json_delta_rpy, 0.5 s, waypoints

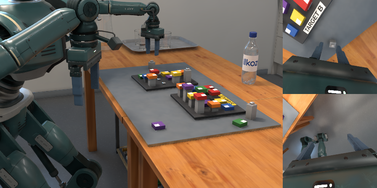R 355 -324 974, 0 0 -100, 0 -100 0, 110. L 346 618 840, 0 -1 -100, -87 50 -1, 43. Base. Camera 678 -1183 1308, -20 92 -35, 98 21 0

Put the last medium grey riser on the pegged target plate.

{"right": {"position": {"x": 0.1, "y": 0.0, "z": -0.1}}, "left": {"position": {"x": -6.5, "y": 20.4, "z": -20.8}, "rotation": {"roll": 0.2, "pitch": 0.3, "yaw": 5.3}}, "base": {"forward": 0.1, "left": 0.1, "turn_left": 0.0}}
